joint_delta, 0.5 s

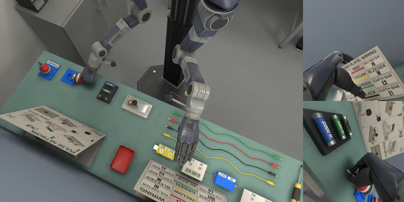R joints 37 -7 -22 77 10 -26 -58, 455 -283 16, 20 -42 -88, 90 43 0, 1, tips 15 34 125, 16 56 126, 6 43 74, -10 40 66, -21 39 59. L joints -42 15 76 115 5 -54 -21, 506 382 322, 46 19 -87, -80 -33 -50, 96, tips 15 12 123, 21 -106 124, 4 -106 125, -13 -107 122, -28 -104 102. Torso joints 759. Base. Camera 655 374 1181, -26 -22 -94, -60 80 -2

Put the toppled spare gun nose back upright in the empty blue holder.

R501505510536521438493499t500508498i501493498m500500494r500500495l500501496 Lt500500500m500500500 B500500500
